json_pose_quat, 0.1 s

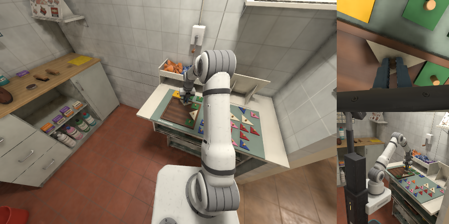R 648 68 38, 0 0 -100, 12 -99 0, 10. Base. Camera 1 156 662, 64 5 -76, 8 -100 0
{"arm": {"position": [0.648, 0.068, 0.038], "rotation": [0.001, -0.998, -0.063, 0.002], "gripper": 0.010}, "base": [0.000, 0.000, 0.000]}

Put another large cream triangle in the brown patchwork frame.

{"arm": {"position": [0.648, 0.068, 0.037], "gripper": 0.024}}
